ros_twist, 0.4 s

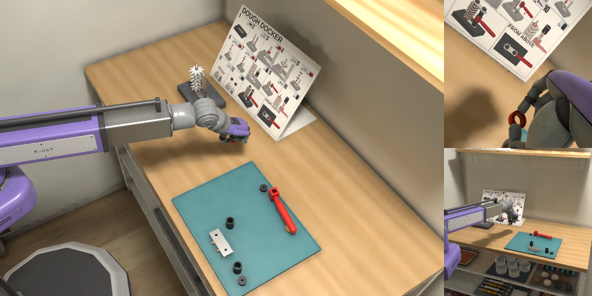R 703 -328 80, -2 0 -100, 97 -26 -2, 2, tips 18 31 104, 18 63 105, 7 33 76, -8 29 68, -17 31 61. Base. Camera 29 -940 1172, 45 44 -78, 70 -71 0

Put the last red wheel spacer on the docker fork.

twist: {linear: {x: 0.024, y: 0.132, z: 0.050}, angular: {x: 0.01, y: 0.03, z: 0.00}}
gripper: {position: 0.000}
thumb: {thumb_x: 0.000, thumb_y: 0.000, thumb_z: 0.000}
index: {index_x: 0.000, index_y: 0.000, index_z: 0.000}
middle: {middle_x: 0.000, middle_y: 0.000, middle_z: 0.000}
ring: {ring_x: 0.000, ring_y: 0.000, ring_z: 0.000}
little: {little_x: 0.000, little_y: 0.000, little_z: 0.000}
cmd_vel: {linear: {x: 0.000, y: 0.000}, angular: {z: 0.000}}
